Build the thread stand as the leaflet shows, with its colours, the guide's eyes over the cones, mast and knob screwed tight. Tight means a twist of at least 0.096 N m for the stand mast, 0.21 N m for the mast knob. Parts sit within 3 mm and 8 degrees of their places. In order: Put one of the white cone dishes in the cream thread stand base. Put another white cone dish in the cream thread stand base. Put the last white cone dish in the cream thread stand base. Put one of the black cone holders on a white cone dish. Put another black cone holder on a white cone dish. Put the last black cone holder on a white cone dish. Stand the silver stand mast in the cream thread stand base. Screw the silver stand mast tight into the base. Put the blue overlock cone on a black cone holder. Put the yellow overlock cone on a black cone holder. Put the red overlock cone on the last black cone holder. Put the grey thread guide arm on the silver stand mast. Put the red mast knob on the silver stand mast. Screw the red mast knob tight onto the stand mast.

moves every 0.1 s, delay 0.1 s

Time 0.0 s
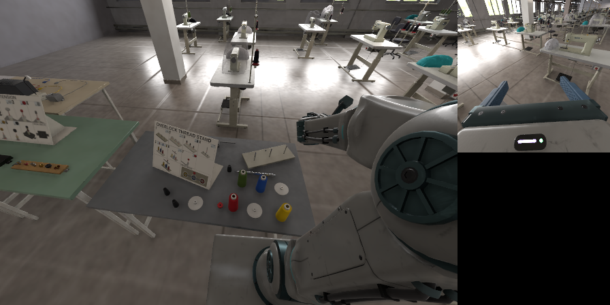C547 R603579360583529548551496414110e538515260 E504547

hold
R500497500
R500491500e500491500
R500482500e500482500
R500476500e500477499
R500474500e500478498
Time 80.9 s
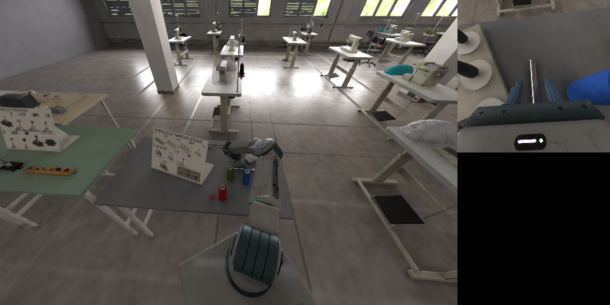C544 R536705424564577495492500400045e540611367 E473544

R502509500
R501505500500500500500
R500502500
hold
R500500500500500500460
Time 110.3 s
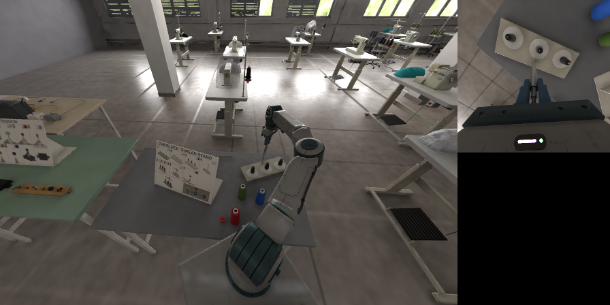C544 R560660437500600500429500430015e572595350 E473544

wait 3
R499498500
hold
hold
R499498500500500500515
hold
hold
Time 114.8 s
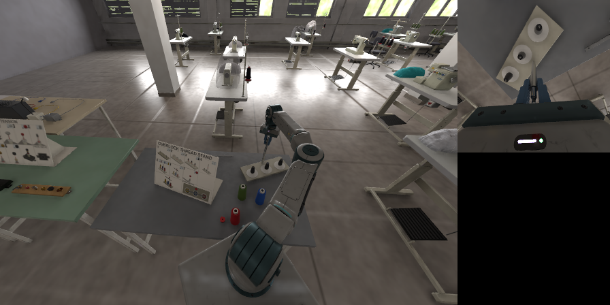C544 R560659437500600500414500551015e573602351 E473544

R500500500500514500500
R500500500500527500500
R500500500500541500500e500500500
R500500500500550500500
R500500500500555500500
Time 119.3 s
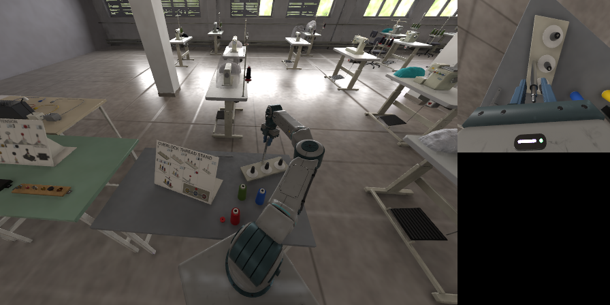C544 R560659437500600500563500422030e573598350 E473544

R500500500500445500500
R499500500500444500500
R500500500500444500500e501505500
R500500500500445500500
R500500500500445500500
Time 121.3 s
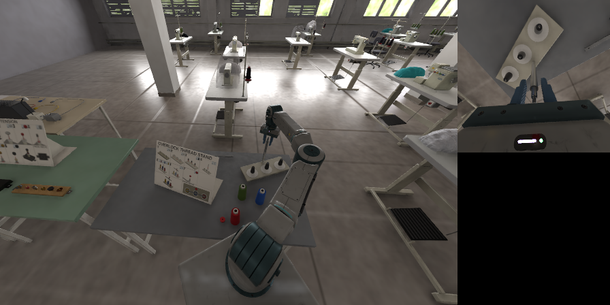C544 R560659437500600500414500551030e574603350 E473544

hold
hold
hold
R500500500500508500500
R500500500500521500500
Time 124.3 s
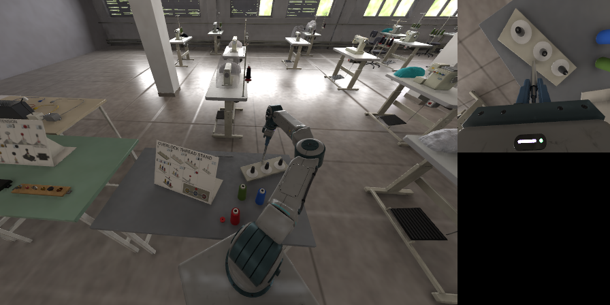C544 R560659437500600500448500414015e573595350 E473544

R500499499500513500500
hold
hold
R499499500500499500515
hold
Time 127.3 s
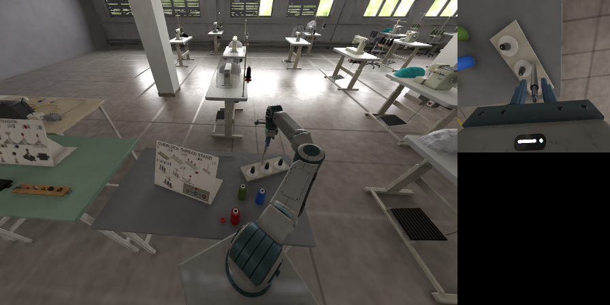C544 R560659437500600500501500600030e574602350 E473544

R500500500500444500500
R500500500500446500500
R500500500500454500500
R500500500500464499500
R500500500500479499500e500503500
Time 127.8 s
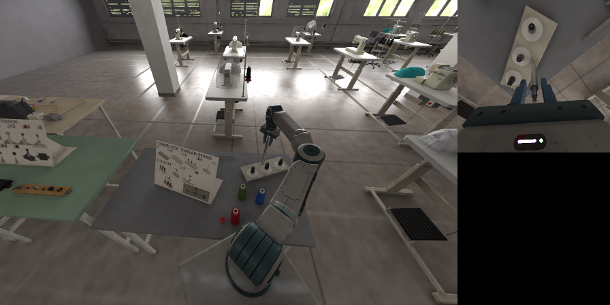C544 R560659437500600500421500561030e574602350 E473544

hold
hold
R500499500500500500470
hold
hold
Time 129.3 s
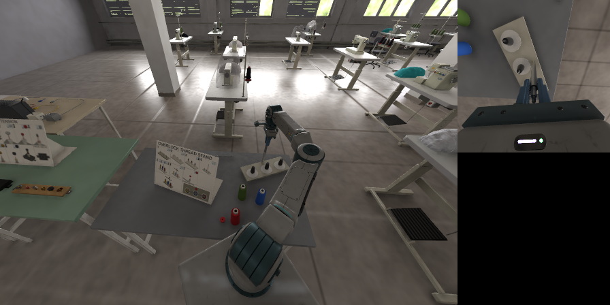C544 R560659437501600500503500600015e574602350 E473544

R500499499500556500500e500499499
R500499499500556500500
R500499499500556500500
R500499499500555500500
R500499499501555500500e502500499
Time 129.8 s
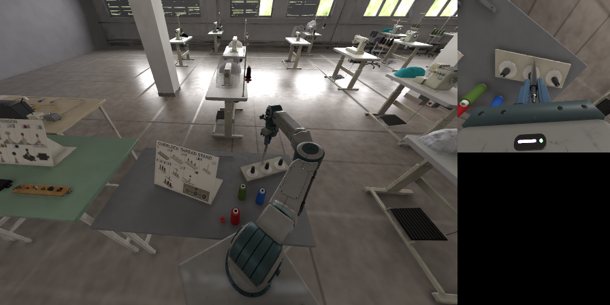C544 R560659437500600499587500549015e573600350 E473544

R500499499501556500500
R500499499500556500500
R500499499500556500500
R500499499500556500500
R500499499500556500500
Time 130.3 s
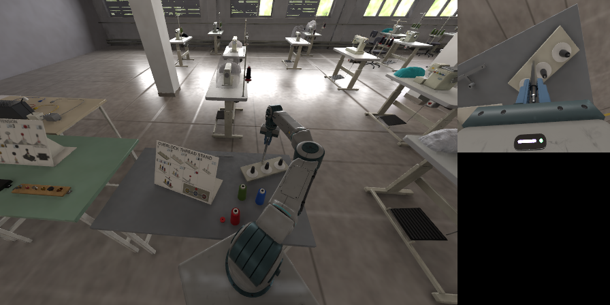C544 R560659437500600500587500452015e573599350 E473544

R500499499500556500500e500498500
R500499499500555499500
R500499499500555499500
R500499499500556500500
R500499499500556500500e500498500
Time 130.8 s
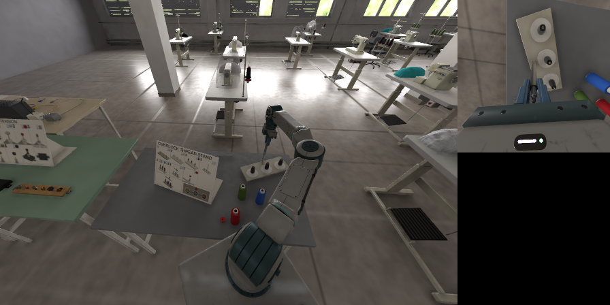C544 R560659437500600500505500400015e573597350 E473544

R500499499500555500500
R500499499500547500500
R499499499500537500500
R499499499500522500500
hold
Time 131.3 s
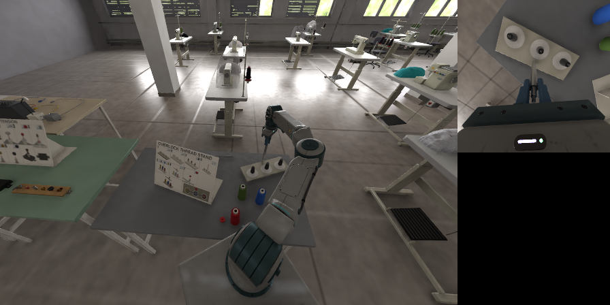C544 R560659437500600500431500428015e573596350 E473544

hold
hold
R500499500500500500525
hold
hold
hold
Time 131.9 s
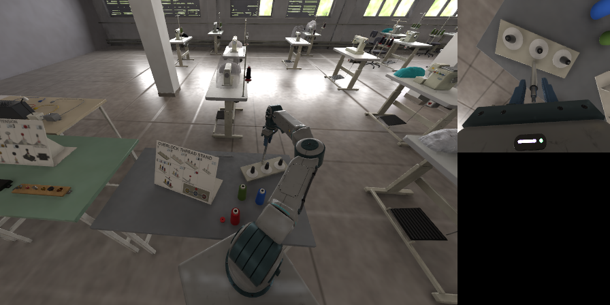C544 R560659437500600500429500430040e572596350 E473544

hold
hold
R499495500
R499487500
R500473499
R500463498499498499505
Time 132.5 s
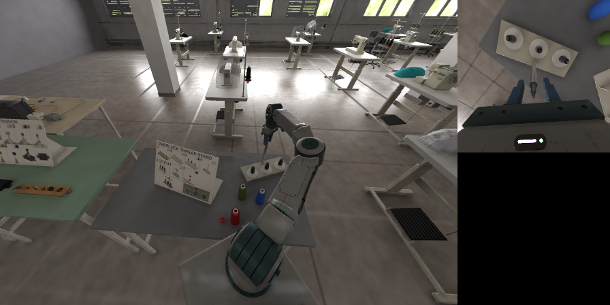C544 R560657437500600500428500430040e572594350 E473544

R498459495498493497500e493482500
R494464490496487495504
R490480480494482493500
R486496472493478491507
R485507469494475489500
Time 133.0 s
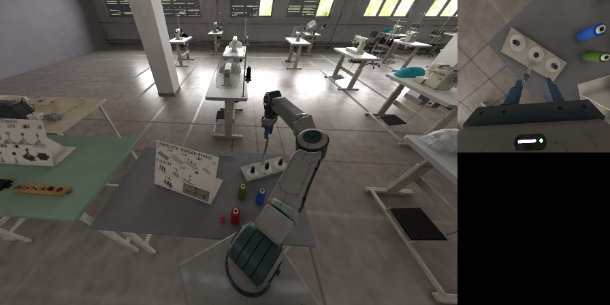C544 R557639431509599495445501416055e570584349 E473544

R484511470495474488507
R484513471495475488500
R485512473496475488506e505491492
R486512475498475488500e505492492
R486511476499476488507e503490492
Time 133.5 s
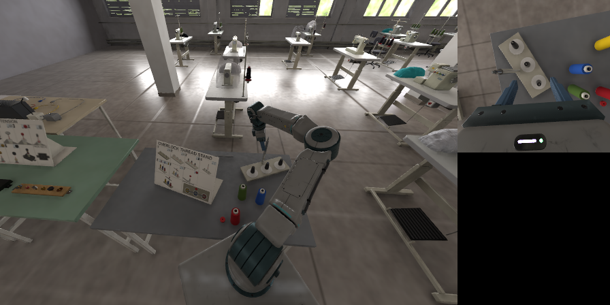C544 R549646416534594497489501401068e574578343 E473544

R486511476500476488500e501489493
R485512477502475488504e500488493
R485512477503475488500e500489493
R484512477504475488500e499491495
R483514477505475489500e498492497
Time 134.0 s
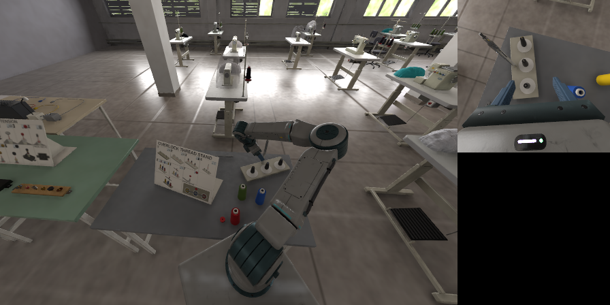C544 R541651403551584520535501406079e574572339 E473544

R482516476506475489500e497494499
R481518476507476490500e496499503
R480521476507477491500e495506508
R484525481506481493500e495513512
R489527487505486495500e496518514
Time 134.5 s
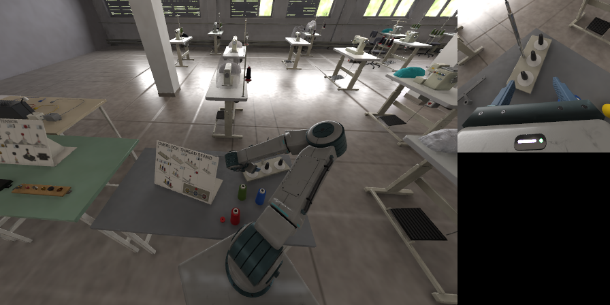C544 R531661391550570552572500431079e573570340 E473544

R494521494503492497500e497517512
R498513498
R500506500500499500500
hold
R500500500
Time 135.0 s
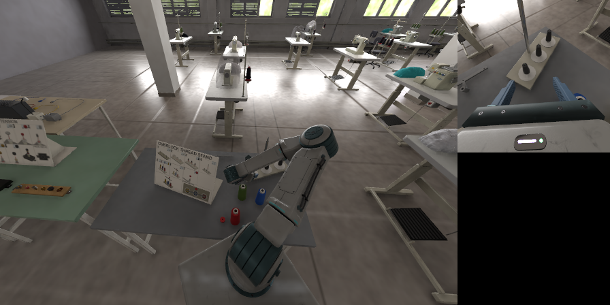C544 R529669388546566559579500439079e572577345 E473544

hold
hold
hold
R501500500
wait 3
B496500500
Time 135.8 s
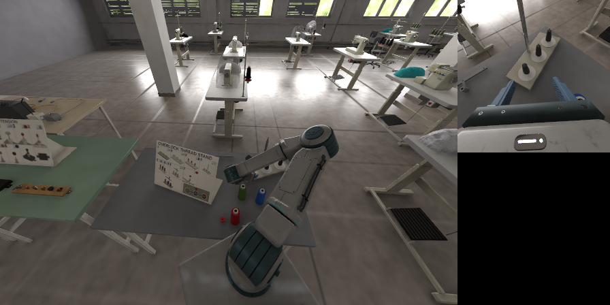C544 R530669388546566559579500438079e572577344 E473544

B484500500
R500500499 B468500500
B454500500
B448500500
B450500500
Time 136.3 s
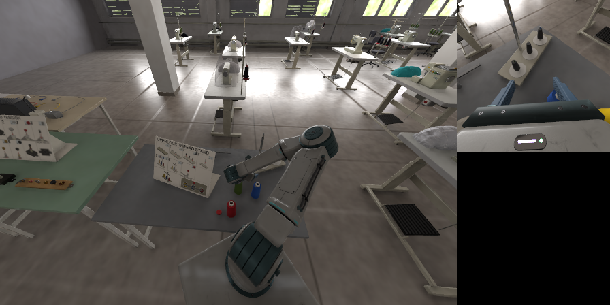C544 R529670388546566559579500438079e570577347 E473544

B458500500
B472500500
B488500500
hold
hold
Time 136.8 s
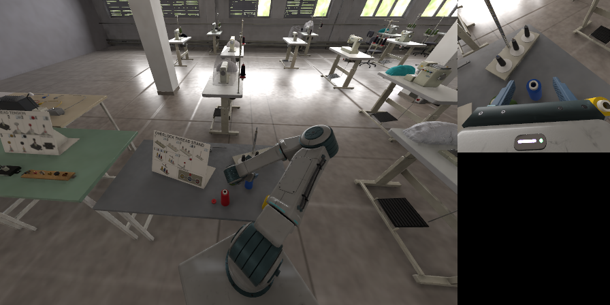C544 R529669389546566560579500439079e572577345 E473544

hold
hold
hold
R500501500
R501505500
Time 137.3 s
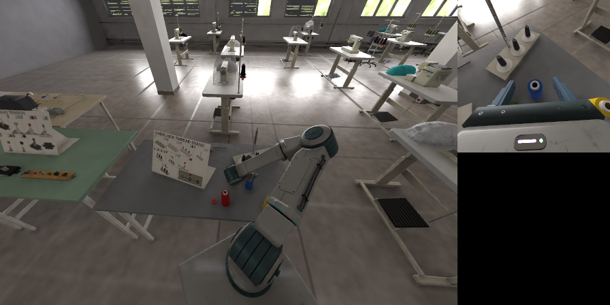C544 R529670388546566559579500438079e572577345 E473544

R501511501
R502520503
R503527504
R504532506
R505534507
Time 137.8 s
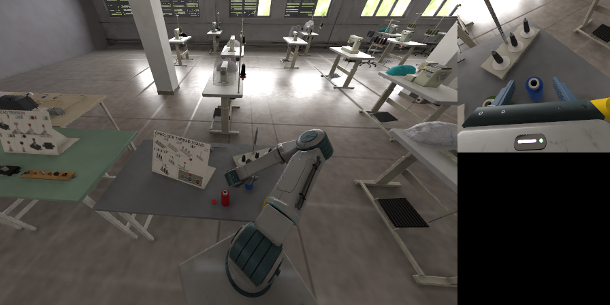C544 R530677390546566559579500438079e571584348 E473544

R506531508
R506526507e502522504
R505520506e503518502
R504514504
R502507502
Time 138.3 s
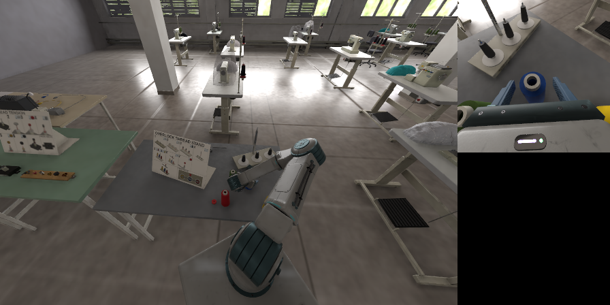C544 R534693393546566559579500438079e572596351 E473544

R500503501
hold
R500501500
R500500500500500500460
R500500500500500500460
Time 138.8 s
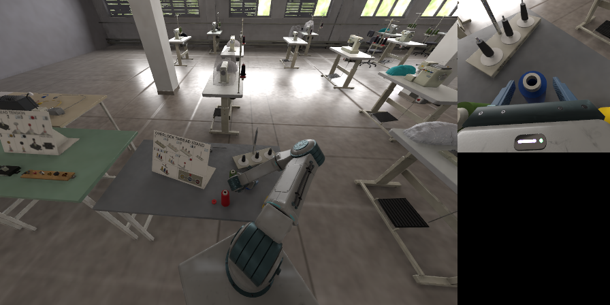C544 R534695394546566559579500439078e572597351 E473544

R500500500500500500460
R500500500500500500490
R500500500500500500490
R500500500500500500490
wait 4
R500496500
R501490501
R502479506500499500500
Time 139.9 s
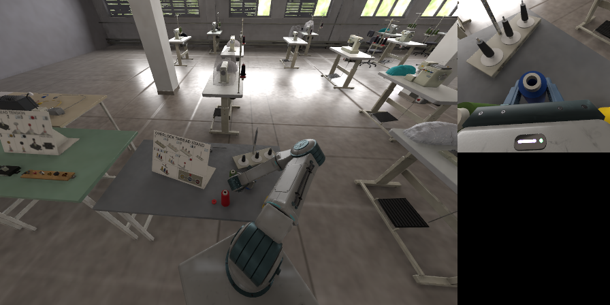C544 R534694394546566559579500439047e572597351 E473544

R504471513500497500500
R507468524500495500500
R511468534500492500500
R512470540500490500500
R513472543500488500500
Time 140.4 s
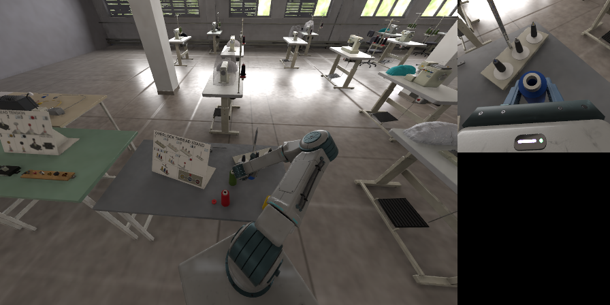C544 R538679406541566563584500446047e574583345 E473544

R513476545500487500500e508483484
R514478546501487500500e506488487
R515479547501487500500e503490491
R514481547500487500500
R514485546500489500500
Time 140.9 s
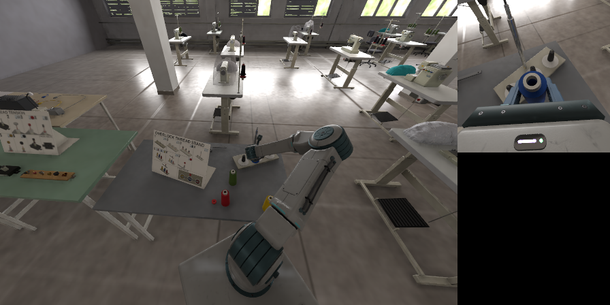C544 R545667430525566571594500467047e576573338 E473544

R514491544501490500500
R511499535501493500500
R508507524500495500500
R503510513
R501510505
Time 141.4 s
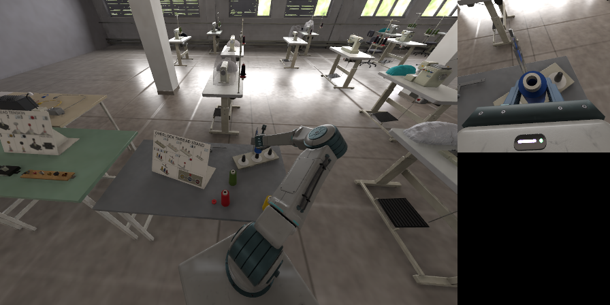C544 R551665448515566574598500480047e574575341 E473544

hold
hold
hold
R501501504
R502503509
R503506512
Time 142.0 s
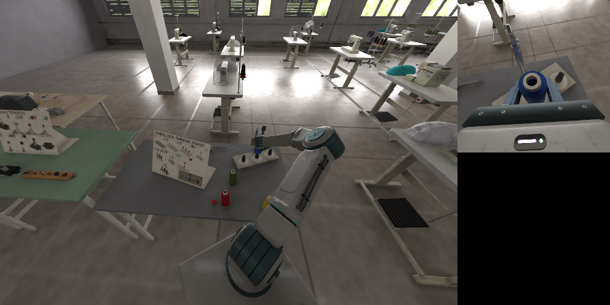C544 R551667450515566574598500480047e574577343 E473544

R504508513
R503511509
R501515503
R499521500
R500525500
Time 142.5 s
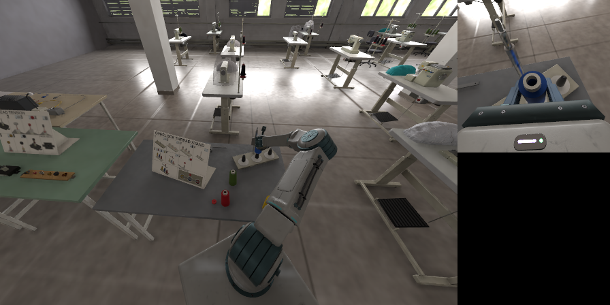C544 R552672455515566574598500480047e573583346 E473544

R500529500
R500529500
R499524499
R500517499
R500509500
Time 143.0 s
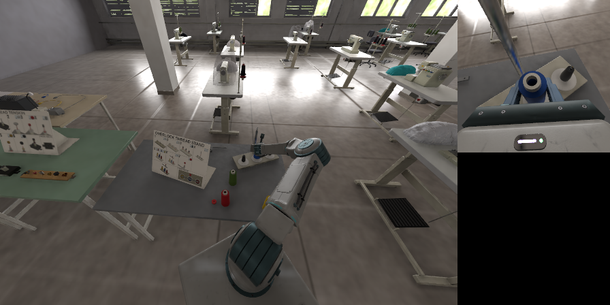C544 R552687455515566574598500480047e574595349 E473544

R500505500
hold
R500503500500500500526
hold
R500501500
